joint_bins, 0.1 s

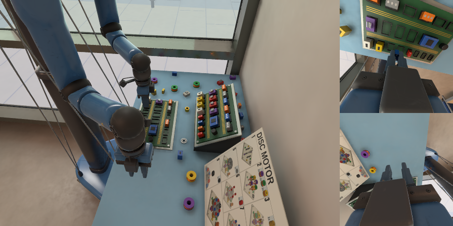R joints 40 -5 116 0 -112 50, 323 -418 189, 0 0 -100, -100 1 0, 30. L joints -52 -10 104 0 -94 57, 262 -15 92, 1 0 -100, 8 -100 0, 11. Torso joints 830. Base. Camera 452 -717 761, -8 69 -72, 99 10 0

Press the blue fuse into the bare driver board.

128 128 128 128 128 128 81 123 133 123 128 128 133 0 128 128 128 128
